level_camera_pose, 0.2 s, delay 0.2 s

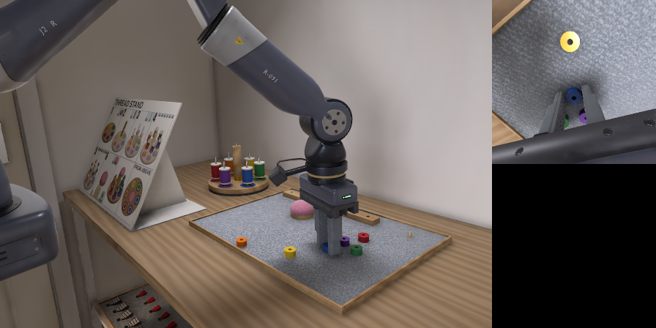R 131 311 614, 3 100 1, -37 0 93, 26. Base. Camera 333, -1 25 97, 100 5 0
R533578404503600501463500593026 B500500500

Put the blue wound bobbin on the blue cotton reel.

R533578403503600501463500593020
